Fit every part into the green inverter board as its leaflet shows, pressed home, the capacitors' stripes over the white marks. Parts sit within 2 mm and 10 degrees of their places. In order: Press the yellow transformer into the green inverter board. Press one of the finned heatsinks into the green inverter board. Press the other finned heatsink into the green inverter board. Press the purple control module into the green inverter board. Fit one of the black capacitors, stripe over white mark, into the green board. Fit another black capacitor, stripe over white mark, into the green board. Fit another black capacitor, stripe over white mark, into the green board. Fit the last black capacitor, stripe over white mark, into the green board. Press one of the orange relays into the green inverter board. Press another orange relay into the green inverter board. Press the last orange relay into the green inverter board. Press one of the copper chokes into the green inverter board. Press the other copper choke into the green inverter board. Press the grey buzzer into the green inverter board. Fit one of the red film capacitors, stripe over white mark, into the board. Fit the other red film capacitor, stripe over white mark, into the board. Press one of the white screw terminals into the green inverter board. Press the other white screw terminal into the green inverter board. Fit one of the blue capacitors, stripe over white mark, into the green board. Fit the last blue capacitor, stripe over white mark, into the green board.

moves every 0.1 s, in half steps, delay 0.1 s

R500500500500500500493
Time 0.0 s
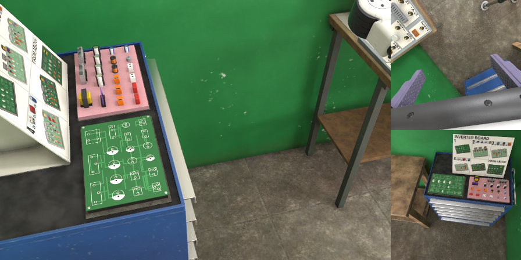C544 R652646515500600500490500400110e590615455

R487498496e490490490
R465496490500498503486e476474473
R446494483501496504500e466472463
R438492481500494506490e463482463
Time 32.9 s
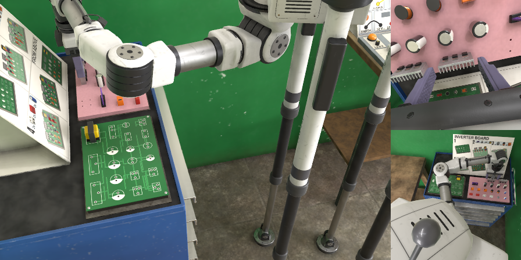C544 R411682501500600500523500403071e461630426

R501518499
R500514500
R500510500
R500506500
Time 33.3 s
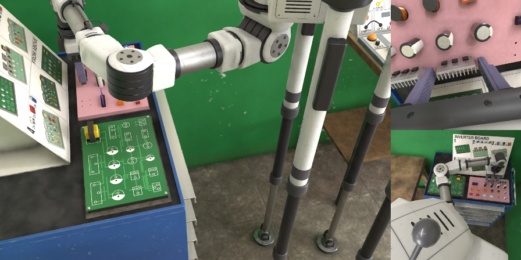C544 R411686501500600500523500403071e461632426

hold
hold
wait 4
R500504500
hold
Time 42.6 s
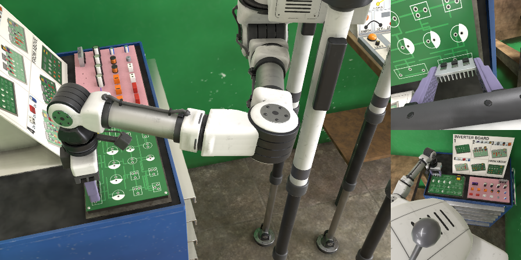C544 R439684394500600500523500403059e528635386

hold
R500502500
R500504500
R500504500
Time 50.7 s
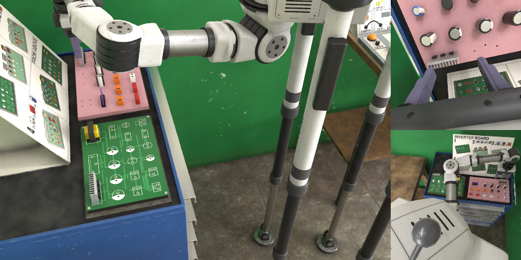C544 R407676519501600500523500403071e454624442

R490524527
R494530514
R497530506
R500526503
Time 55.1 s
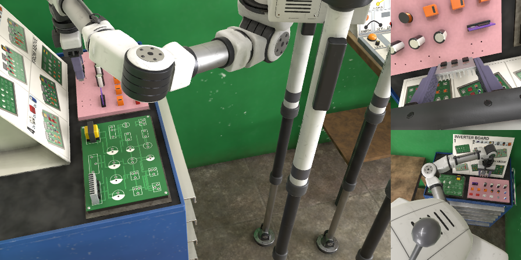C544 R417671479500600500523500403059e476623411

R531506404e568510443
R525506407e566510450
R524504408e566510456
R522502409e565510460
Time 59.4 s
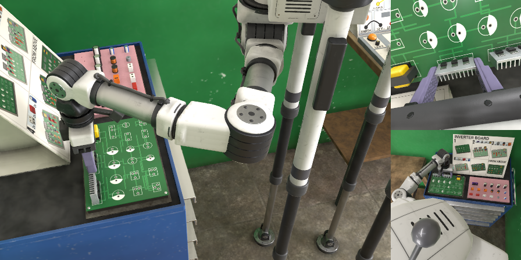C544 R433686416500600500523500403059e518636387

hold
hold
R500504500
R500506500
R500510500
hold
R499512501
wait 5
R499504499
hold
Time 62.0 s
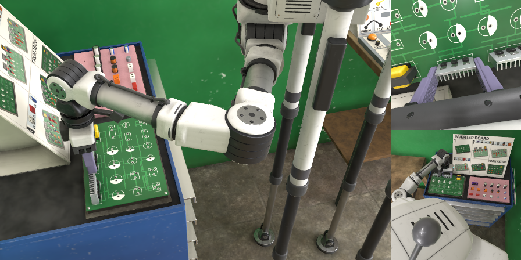C544 R433686415500600500523500403059e518637387

hold
hold
R500500500
hold
hold
hold
R500500500500500500514
R500500500500500500512
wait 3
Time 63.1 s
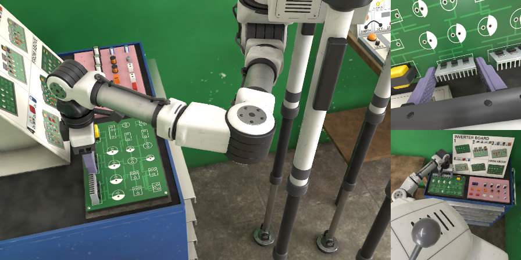C544 R433686416500600500523500403073e518637387

hold
hold
hold
hold
hold
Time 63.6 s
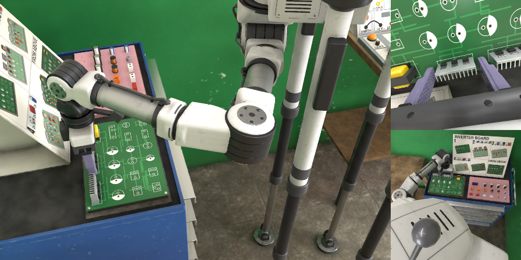C544 R433686415500600500523500403071e518637387

hold
hold
R500494500
R500490500
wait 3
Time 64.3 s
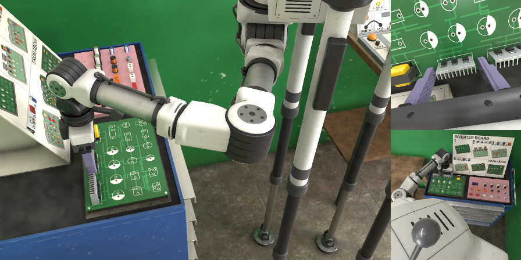C544 R433684416500600500523500403071e518636387

R500494500
R499486499
R499478499
R499474501
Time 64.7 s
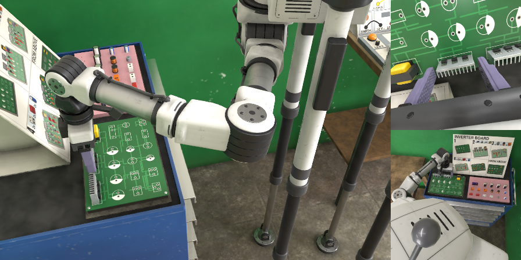C544 R433682415500600500523500403071e518635387

R499472507
R497472517500500500503
R499478530
R499486538500502500495e487486504
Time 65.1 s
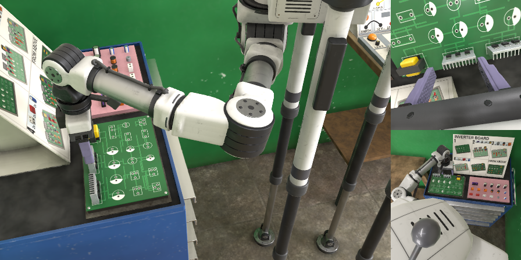C544 R433676419500600500523500403071e516633388

R497494545e483488506
R497498551500500500491e477492506
R495500559e473496507
R495502565500500500497e466496509
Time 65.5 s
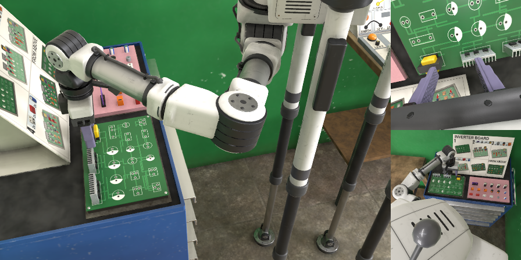C544 R432676429500600500523500403062e512630389

R495502571e463496512
R496498575e459492513
R496502575e458494514
R495502571e459496516
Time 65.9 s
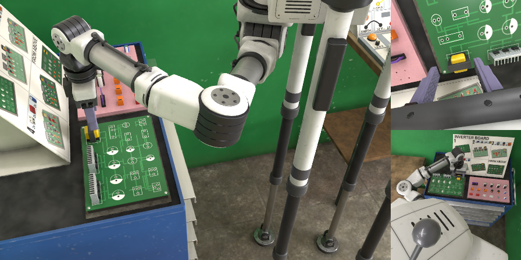C544 R431676444500600500523499403059e504629392

R495504565e460496517
R496500564500500500503
R499500561
R500498557
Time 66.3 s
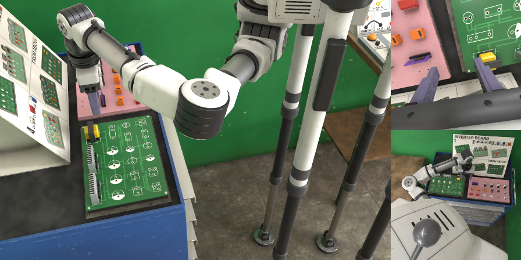C544 R431676458500600499523499403059e495628396

R499500552
R497502551501500501495
R495508548e468496519
R493514541e470496519
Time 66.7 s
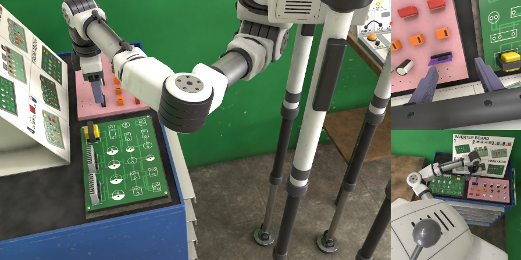C544 R430677468500600500523500403057e488628400

R494522528
R499530518
R501534510
R503532503
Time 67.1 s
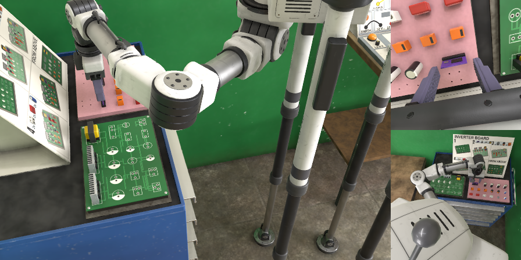C544 R430682473500600500523500403057e485630402

R501526499
R501522499
R499518501
R500518503
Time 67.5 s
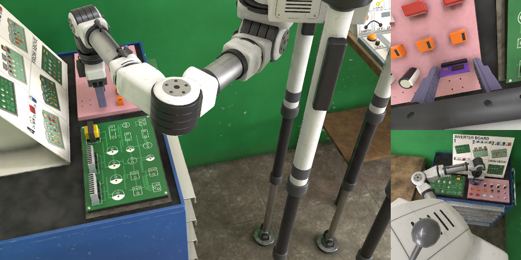C544 R430687473500600500523500403057e485633401

R500514503
R501510501
R500504500
hold
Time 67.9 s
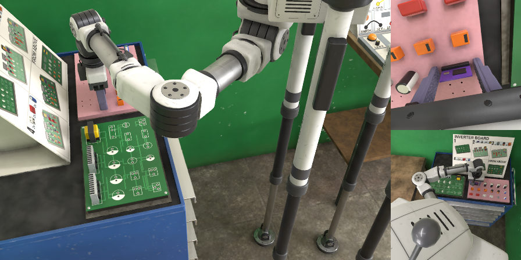C544 R430690473500600500523500403057e485634401

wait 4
R500502500
R500504500
R500504500
hold
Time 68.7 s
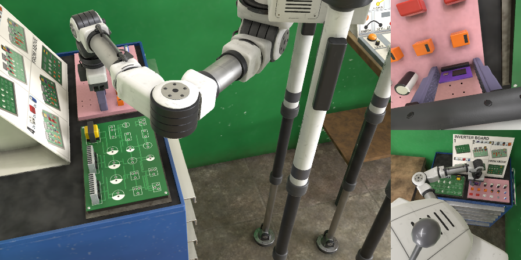C544 R430690473500600500523500403057e485634401

hold
R500500500500500500460
R500500500500500500460
R500500500500500500460
hold
R500500500500500500460
R500500500500500500490
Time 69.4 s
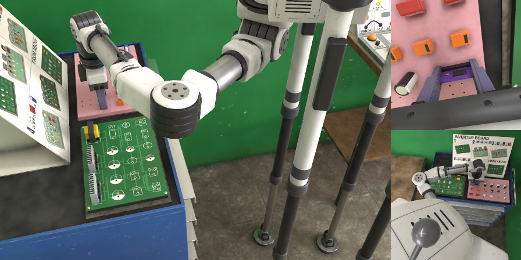C544 R430690473500600500523500403045e485634401

R500500500500500500490
R500500500500500500490
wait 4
R499494499
R499486499
R500476500e500482503
R503470500e501478501
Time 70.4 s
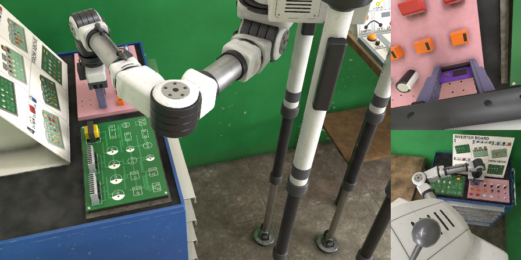C544 R430687473499600500523500403045e485633401

R506468491
R507470479
R511480469
R514488460
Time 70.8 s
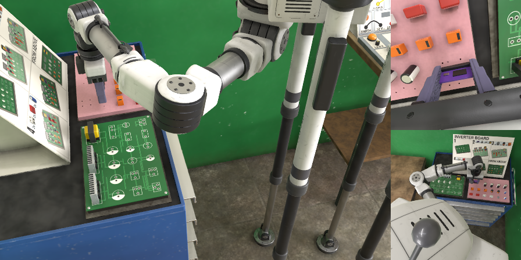C544 R431682469499600500523500403045e489630399

R518496453
R520498449
R518500448e547500479
R515500448e545498480
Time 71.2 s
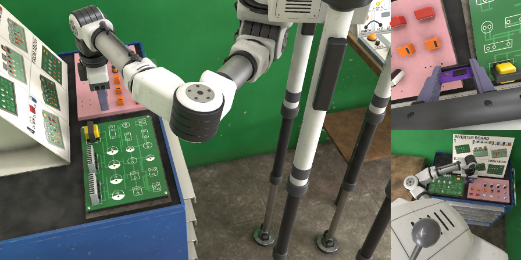C544 R435681459499600500523500403045e498631394

R515502450500500497500
R515502456
R513502459
R511500460
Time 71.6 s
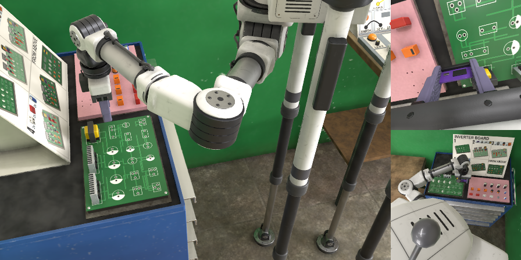C544 R438681450501600500523500403045e506632391

R513502465
R513504470499500501500
R510510479
R506514486
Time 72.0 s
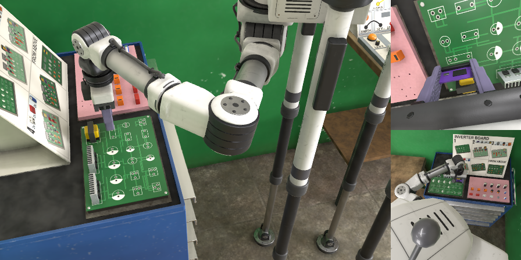C544 R440682443500600500523500403045e512633389

R503518494e506504497
R501520499e501504499
R500516500e501504499
R500512500
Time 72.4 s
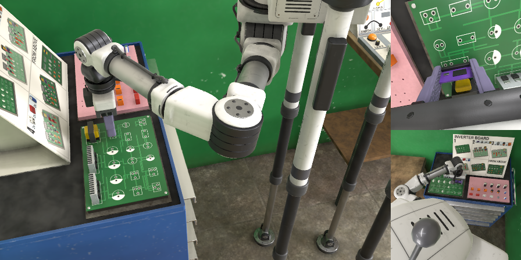C544 R441686442500600500523500403045e513634388

hold
hold
R500500500
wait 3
R501500501
R501502504
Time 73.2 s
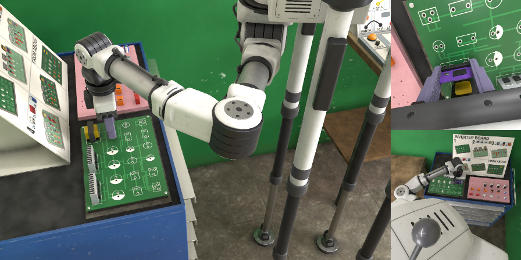C544 R441687443500600500523500403045e513635388

hold
R501504501
R500504500
R499504499
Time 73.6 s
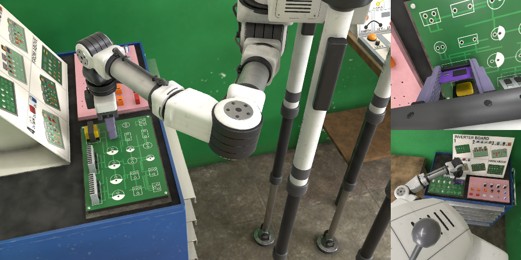C544 R441687443500600500523500403045e513635388

R500504500
R500506500
R500506500
R500500500
